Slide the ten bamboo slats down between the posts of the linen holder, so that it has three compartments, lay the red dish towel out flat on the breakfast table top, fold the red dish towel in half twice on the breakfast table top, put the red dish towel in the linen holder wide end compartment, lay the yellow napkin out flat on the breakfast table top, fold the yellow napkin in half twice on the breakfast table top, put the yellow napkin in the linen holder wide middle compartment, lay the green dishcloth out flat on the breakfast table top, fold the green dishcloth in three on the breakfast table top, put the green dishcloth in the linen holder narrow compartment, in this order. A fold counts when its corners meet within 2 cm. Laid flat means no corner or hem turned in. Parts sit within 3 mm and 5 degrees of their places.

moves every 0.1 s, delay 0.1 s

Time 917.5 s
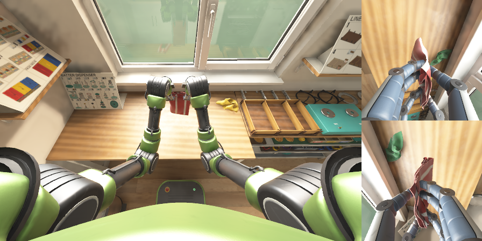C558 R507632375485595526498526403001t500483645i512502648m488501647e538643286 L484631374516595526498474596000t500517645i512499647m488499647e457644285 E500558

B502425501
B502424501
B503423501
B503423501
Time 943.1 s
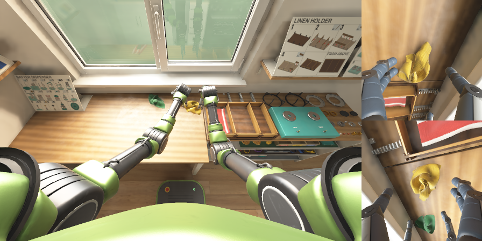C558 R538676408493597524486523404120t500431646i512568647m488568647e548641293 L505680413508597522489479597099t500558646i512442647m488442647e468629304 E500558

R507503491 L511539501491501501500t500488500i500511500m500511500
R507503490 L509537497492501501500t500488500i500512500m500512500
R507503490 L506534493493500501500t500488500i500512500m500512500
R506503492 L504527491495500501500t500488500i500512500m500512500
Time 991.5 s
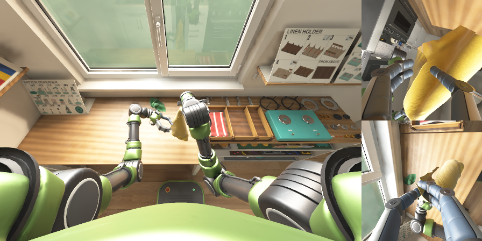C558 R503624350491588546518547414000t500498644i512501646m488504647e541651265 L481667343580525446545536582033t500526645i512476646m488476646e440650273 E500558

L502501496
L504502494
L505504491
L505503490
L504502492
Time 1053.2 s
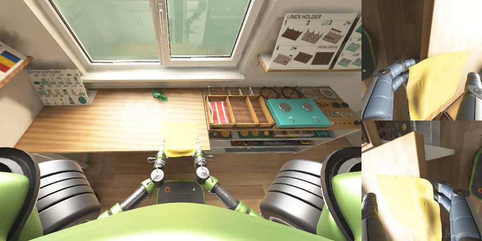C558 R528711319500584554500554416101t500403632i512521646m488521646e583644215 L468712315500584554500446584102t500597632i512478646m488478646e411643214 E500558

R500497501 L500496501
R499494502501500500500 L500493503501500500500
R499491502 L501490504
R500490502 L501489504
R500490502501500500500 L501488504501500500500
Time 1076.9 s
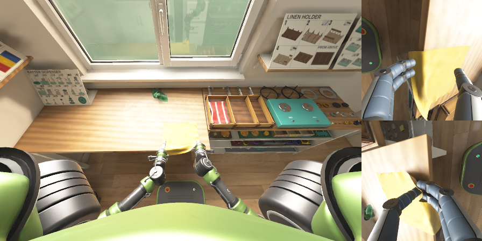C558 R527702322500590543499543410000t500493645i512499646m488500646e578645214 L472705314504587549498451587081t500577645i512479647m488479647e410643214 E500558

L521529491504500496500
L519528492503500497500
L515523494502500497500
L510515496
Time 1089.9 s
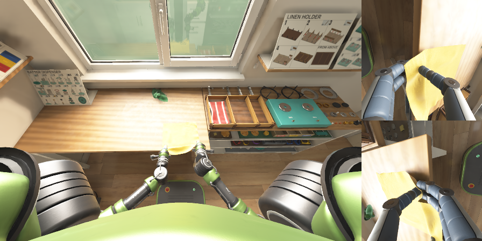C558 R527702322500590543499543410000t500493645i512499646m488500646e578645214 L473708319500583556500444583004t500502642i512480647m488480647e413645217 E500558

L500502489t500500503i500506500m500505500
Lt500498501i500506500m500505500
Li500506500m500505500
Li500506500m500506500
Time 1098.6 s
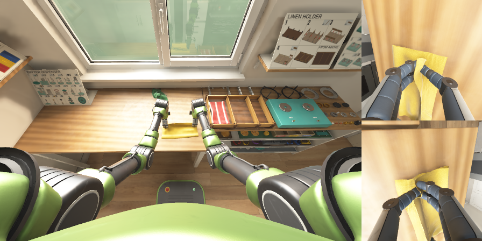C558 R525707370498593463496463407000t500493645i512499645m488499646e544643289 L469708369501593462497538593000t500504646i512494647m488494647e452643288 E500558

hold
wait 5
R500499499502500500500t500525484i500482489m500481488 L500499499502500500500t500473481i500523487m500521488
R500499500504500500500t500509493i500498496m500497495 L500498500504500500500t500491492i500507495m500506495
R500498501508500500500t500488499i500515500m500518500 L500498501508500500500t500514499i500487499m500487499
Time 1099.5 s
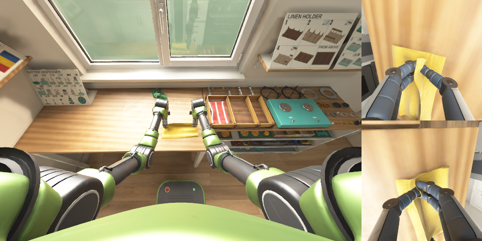C558 R525708370498593463496463407000t500493645i512499645m488499646e544643290 L468708369501593463497537593000t500504646i512494647m488494647e452643288 E500558

R501498502511500499500t500479501i500521501m500525501 L500498502511500501500t500522500i500484499m500479500
R501497503513500499500t500476503i500522502m500526501 L500498503513500501500t500525501i500477501m500478501
R501498503513500499500t500486502i500519502m500515501 L500498504514500501500t500515501i500486501m500487501
R501498505514500500500t500496500i500511500m500506500 L499498504514500500500t500505500m500496500
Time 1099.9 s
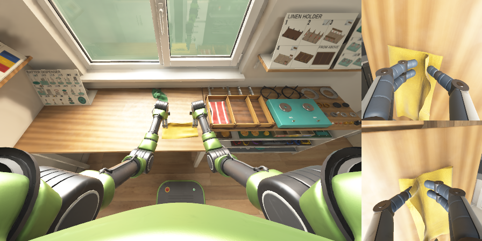C558 R526707371499596473496473404026t500476645i512517646m488521646e545645285 L468708370501596472497528596028t500523645i512480646m488477646e451645284 E500558

R501498505513500500500i500505500 L499499504514500500500i500499500
R502498504512500500500t500501500 L499499504511500500500
R501498503509500499500 L499499502509500500500
R501499501
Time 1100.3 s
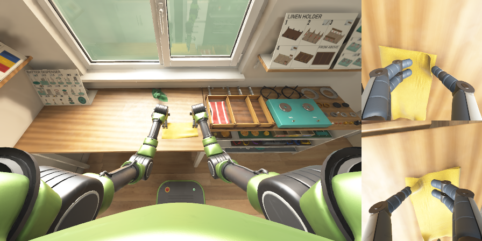C558 R526707373499599486496486401038t500472645i512527646m488527646e546648279 L468708372500599486497514599038t500528645i512473647m488473646e450648277 E500558

L500499500
R500499500501500500500
hold
hold
hold
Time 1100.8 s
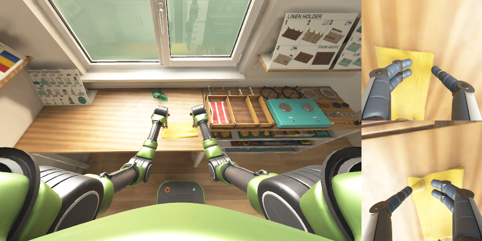C558 R526707374500600491496491400038t500472646i512527646m488527646e546648277 L468707373500600491497509600038t500528645i512473647m488473646e450649276 E500558

R501493499501499500500t500491500i500509500m500508500 L500495499
R502487498t500483500i500517500m500517500 L499490500501500499500
R502479495502499500500t500476500i500524500m500524500 L498483500502499499500
R501476491503499500500 L497479499502499498500
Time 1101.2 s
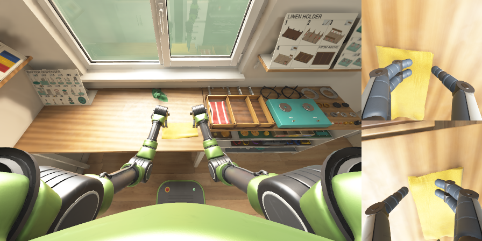C558 R526705374500600492497492400061t500460646i512538647m488538647e546649277 L468706373501600491497509600038t500528645i512473647m488473646e450649276 E500558

R500481486504499500500i500511500 L497478499502499498500
R500490481504498500500 L496479498502499498500
R501500473503498500500 L496484498503498498500
R501505468503498500500 L496488497504497498500
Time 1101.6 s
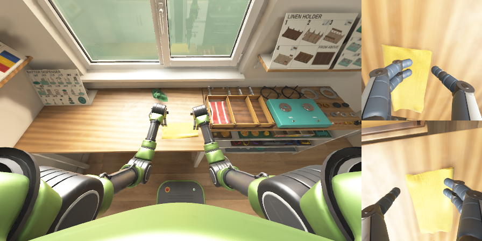C558 R527699370500600496498496400089t500446646i512553647m488552647e547650272 L467699373503600494496506600038t500528645i512473647m488473646e449649274 E500558

R501509469503499500500 L496493495504497499500
R501510474503499500500 L495494493504497499500
R502512484 L494495491505497499500
R502515493 L492496489505497499500
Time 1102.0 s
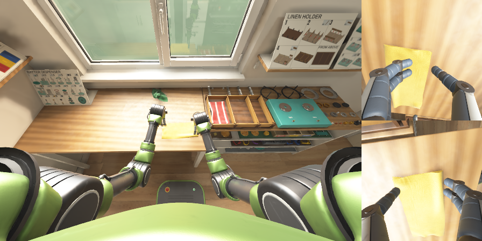C558 R527702362500600499499499400089t500446646i512553647m488552647e549653262 L466697372505600498493503600038t500528645i512473647m488473646e448650271 E500558

R503518501 L491497487505496499500
R504520505 L490497485505496498500
R503518508 L489497482505496498500
R502515509 L488497480505497498500
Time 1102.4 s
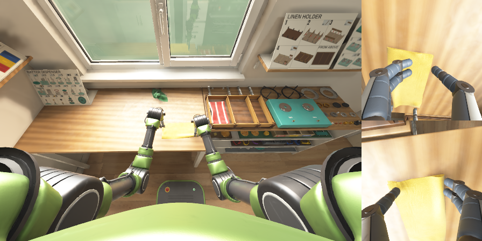C558 R528708361500600499500499400089t500446646i512553647m488552647e550653260 L463696368506600504488497599038t500528645i512473647m488473646e447652265 E500558

R501510506501500500500 L487497478504497499500
L486497476504497499500
L485497474505496499500
L485496471505496499500
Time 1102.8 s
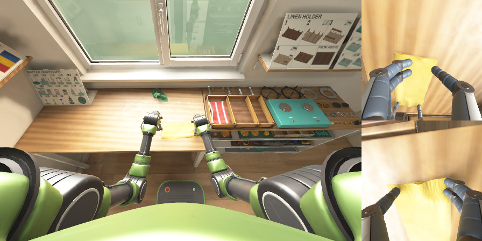C558 R528711364500600500500500400089t500446646i512553647m488552647e550653262 L459695362508599509485492599038t500528645i512473647m488473646e445654256 E500558

R500499500 L484496469505496499500
L483497468505497499500
L482499467505497499500
L482500466504497499500
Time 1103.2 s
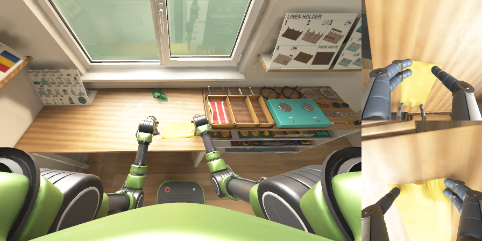C558 R528711364500600500500500400089t500446646i512553647m488552647e550653262 L454694353509598515481487597038t500528645i512473647m488473646e443654244 E500558

L483500470504497499500
L486499475503497499500
L491499484
hold
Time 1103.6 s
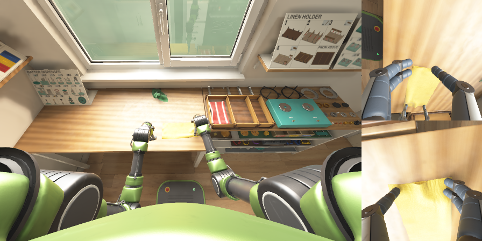C558 R528711364500600500500500400089t500446646i512553647m488552647e550653263 L449694344509598520477483596038t500528645i512473647m488473646e443653231 E500558

hold
hold
R499491499500501500500
R497483500500503500500
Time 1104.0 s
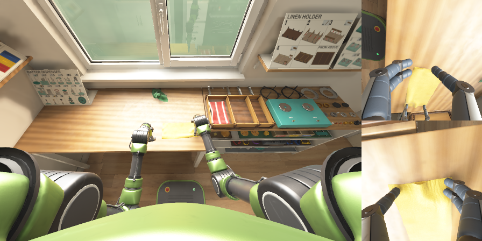C558 R528711364500600500500500400089t500446646i512553647m488552647e550653262 L448694343509598520477483596038t500528645i512473647m488473646e443653229 E500558

R493473500500507500500
R489468500500511500500
R485469499500516500500
R484473498500518500500
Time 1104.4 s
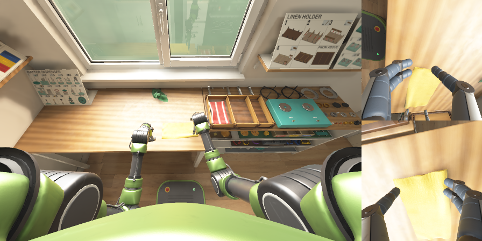C558 R526703364500600500492500400089t500446646i512553647m488552647e549653263 L448694343509598520477483596038t500528645i512473647m488473646e443653229 E500558

R484479498500517500500
R487484498500514500500
R491490498 L500499499
hold
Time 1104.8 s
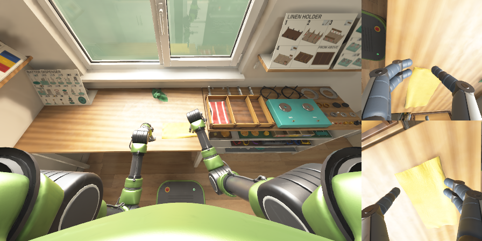C558 R521697364499600500474500403089t500446646i512553647m488552647e547652266 L448694343509598520477483596038t500528645i512473647m488473646e443653229 E500558

hold
R500499499500501500500
hold
hold
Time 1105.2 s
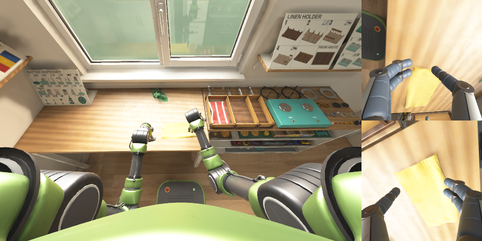C558 R521696364500600500472500404089t500446646i512553647m488552647e546652266 L448694343509598520477483596038t500528645i512473647m488473646e443653229 E500558

hold
R496499499500504500500t500491500i500508500m500509500
R490499499500508500500t500483500i500517500m500516500
R483500499500515500500t500483501m500516501
R478501499500520500500t500489500i500512500m500511500
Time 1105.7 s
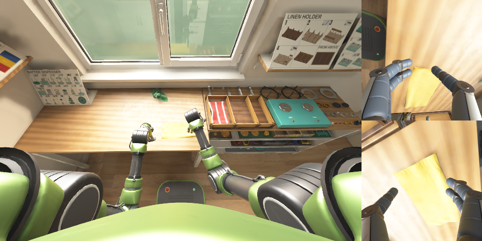C558 R520696364500600500469500405106t500438646i512561647m488561647e545652267 L448694343509598520477483596038t500528645i512473647m488473646e443653229 E500558

R475503498500524500500t500494499i500507499m500507499
R474503498500526500500
R475503498500526500500i500501500m500502500
R476502499500526500500
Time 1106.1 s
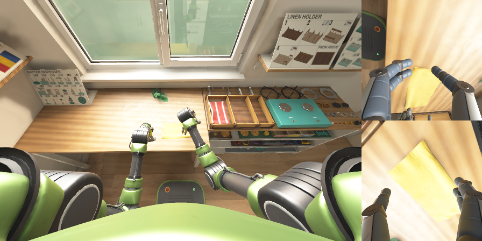C558 R512697363500600500448500415126t500426646i512574646m488573646e541650271 L448694343509598520477483596038t500528645i512473647m488473646e443653229 E500558

R478503499500526500500
R480504499500526500500
R482504498500526500500
R484504498500526500500
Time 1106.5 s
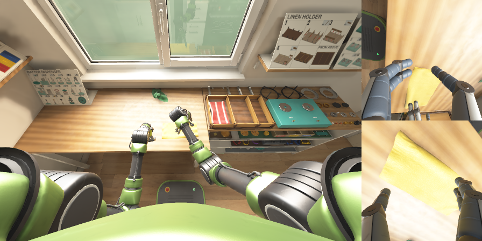C558 R505698363499600500426500433126t500425645i512574647m488574647e536647277 L448694343509598520477483596038t500528645i512473647m488473646e443653229 E500558

R486504498500526500500
R489505499499526500500
R491506499499526500500
R493506499499526500500
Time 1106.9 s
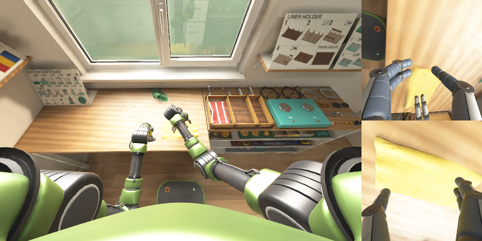C558 R500700363500600501410500457126t500425645i512574647m488574647e531644282 L448694343509598520477483596038t500528645i512473647m488473646e443653229 E500558

R495507499500525500500
R497508499500522500500
R499511499500516500500
R500514499500511500500
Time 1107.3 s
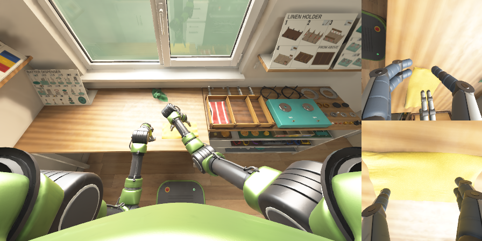C558 R498702363500600500401500483126t500425645i512574647m488574647e527640287 L448694343509598520477483596038t500528645i512473647m488473646e443653229 E500558

R501517498500507500500
R501518497
R501517498500503500500
R501514499
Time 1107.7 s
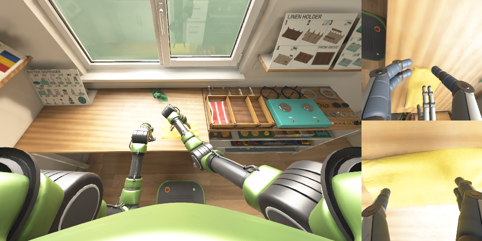C558 R498708362500600500400500494126t500425645i512574647m488574647e526639289 L448694343509598520477483596038t500528645i512473647m488473646e443653229 E500558

R501509499500502500500
hold
hold
hold
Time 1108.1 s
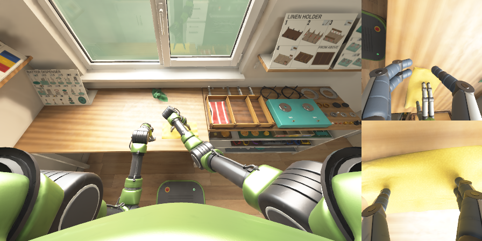C558 R498711362500600500400500496126t500425645i512574647m488574647e526638290 L448694343509598520477483596038t500528645i512473647m488473646e443653229 E500558

hold
R500499499500496500500
R500499499500493500500
R500499499500487500500
R500499499500483500500
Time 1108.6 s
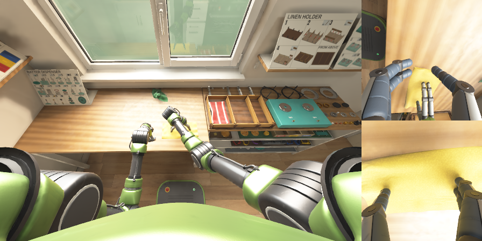C558 R498711362500600500400500493126t500425645i512574647m488574647e526638290 L448694343509598520477483596038t500528645i512473647m488473646e443653229 E500558

R500499499500480500500
R500499498501479500500
R501500498501479500500
R501500498501479500500
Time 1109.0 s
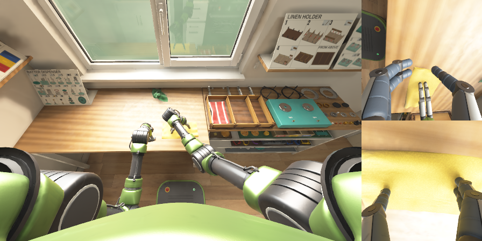C558 R498711362500600500404500474126t500425645i512574647m488574647e527641286 L448694343509598520477483596038t500528645i512473647m488473646e443653229 E500558

R501500498500479500500
R500499499500479501500
R501500499500479501500
R501499499500479500500
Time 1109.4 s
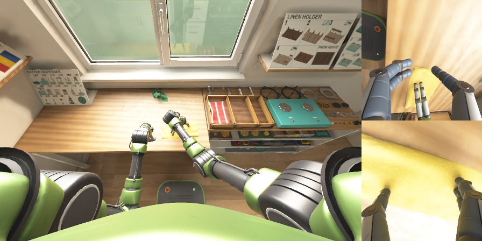C558 R498712362500600500412500452126t500425645i512574647m488574647e530643282 L448694343509598520477483596038t500528645i512473647m488473646e443653229 E500558

R501500499501479500500
R500500499501478500500
R499500499501478500500
R499499499500479500500
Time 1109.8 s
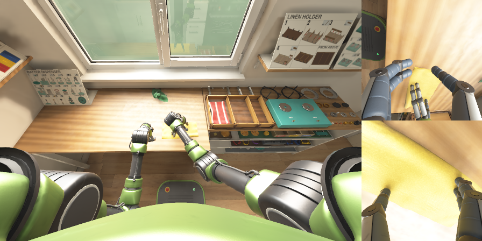C558 R498712362500600500426500433126t500425645i512574647m488574647e532646279 L448694343509598520477483596038t500528645i512473647m488473646e443653229 E500558

R500499499500479500500
R501499499500479500500
R501500499500479500500
R501499499500479501500
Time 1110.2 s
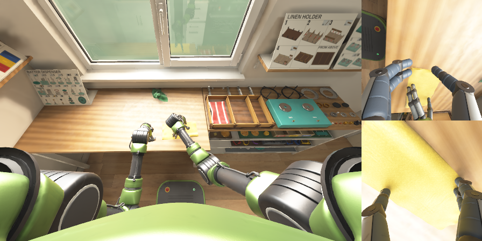C558 R498712362500600500443500418126t500425645i512574647m488574647e534647275 L448694343509598520477483596038t500528645i512473647m488473646e443653229 E500558

R501500498500479501500
R500499498501479501500
R500500498501478500500
R501500499501478500500
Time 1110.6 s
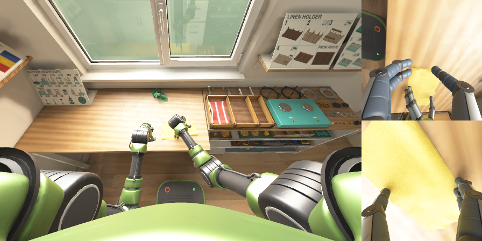C558 R498712362500600500464500407126t500425645i512574647m488574647e537649272 L448694343509598520477483596038t500528645i512473647m488473646e443653229 E500558

R501500499500479500500
R501499499500480500500
R501499499500482500500
R500499499500485500500
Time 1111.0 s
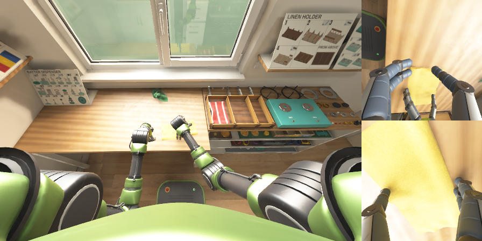C558 R498712362500600500484500401126t500425645i512574647m488574647e539650270 L448694343509598520477483596038t500528645i512473647m488473646e443653229 E500558

R500499499
hold
hold
hold
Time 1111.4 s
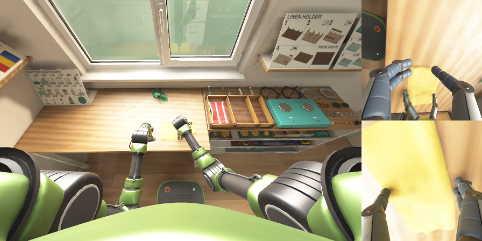C558 R498712362500600500499500400126t500425645i512574647m488574647e540650269 L448694343509598520477483596038t500528645i512473647m488473646e443653229 E500558

hold
hold
hold
R501499498
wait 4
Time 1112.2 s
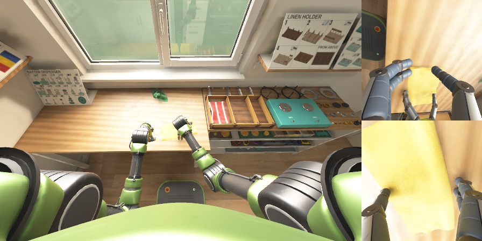C558 R498711361500600500499500400126t500425645i512574647m488574647e540651269 L448694343509598520477483596038t500528645i512473647m488473646e443653229 E500558

R501495499
R501490500500501500500
R501485500500503501500
R500482500500505501500
R500484500500509500500
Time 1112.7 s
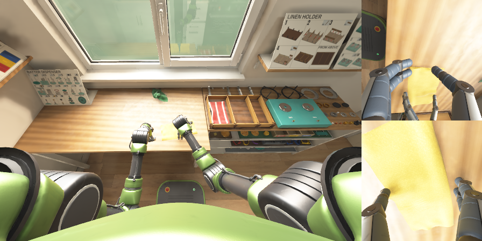C558 R498709361500600500498500400126t500425645i512574647m488574647e541651269 L448694343509598520477483596038t500528645i512473647m488473646e443653229 E500558

R500488501500513500500
R500492501500519500500
R500495501500522500500
R500496501500525500500
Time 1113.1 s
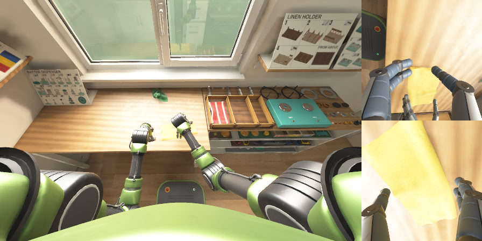C558 R498705362499600500483500402126t500425645i512574647m488574647e540650270 L448694343509598520477483596038t500528645i512473647m488473646e443653229 E500558

R500497501500525500500
R500498501500526499500
R500497501500526499500
R499497501500526499500
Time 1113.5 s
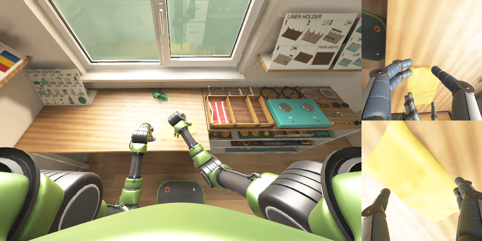C558 R498704362500600500457500410126t500425645i512574647m488574647e537649273 L448694343509598520477483596038t500528645i512473647m488473646e443653229 E500558

R499497500500525500500
R499497500500525500500
R500498500500525500500
R501498501500526500500
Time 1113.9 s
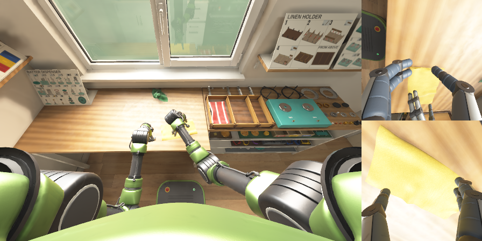C558 R497704363500600500433500425126t500425645i512574647m488574647e534647277 L448694343509598520477483596038t500528645i512473647m488473646e443653229 E500558

R501498500500526500500
R500498500500526500500
R499499500500525500500
R499499501500525500500
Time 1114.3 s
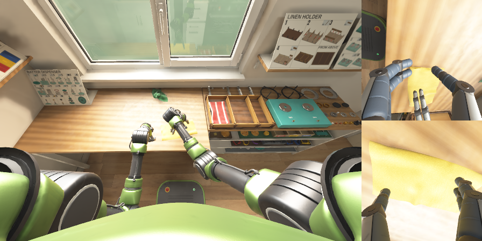C558 R498704363499600500417500444126t500425645i512574647m488574647e531644281 L448694343509598520477483596038t500528645i512473647m488473646e443653229 E500558

R499500500500525500500
R500499500500522500500
R500500500499517500500
R500499501500511500500
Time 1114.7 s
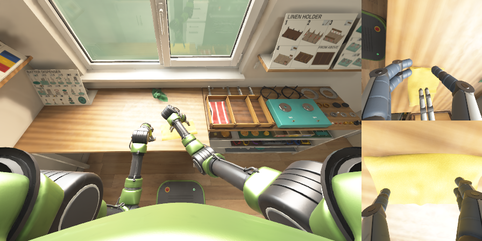C558 R497704363499600501404500471126t500425645i512574647m488574647e528641285 L448694343509598520477483596038t500528645i512473647m488473646e443653229 E500558

hold
hold
R501499499
hold
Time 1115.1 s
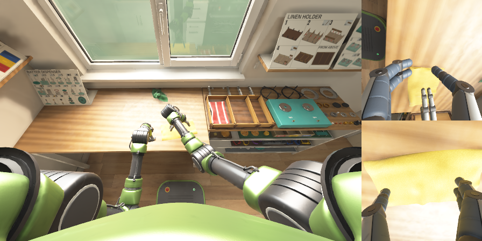C558 R497704364500600500402500478126t500425645i512574647m488574647e527640287 L448694343509598520477483596038t500528645i512473647m488473646e443653229 E500558

hold
R499505499
R496510499
R494516500
R493518500
R493519500499501501500
